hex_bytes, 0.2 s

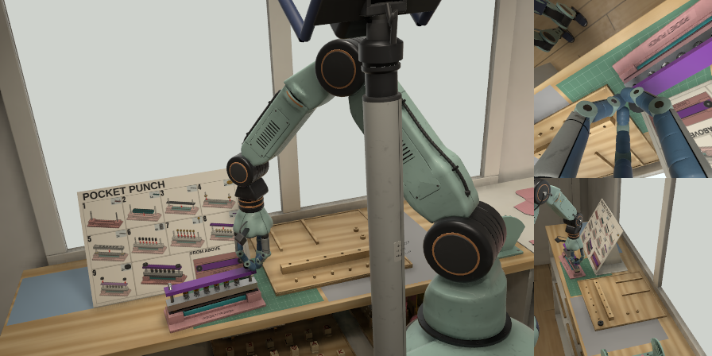R -77 676 1094, -1 100 0, -70 -1 72, 5, tips 0 -4 146, 11 -2 148, -14 8 147. Base. Camera 787, -3 38 92, 100 7 0

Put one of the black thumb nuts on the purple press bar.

800800800800800800FFF8008008008008008008297EA7FD800800800
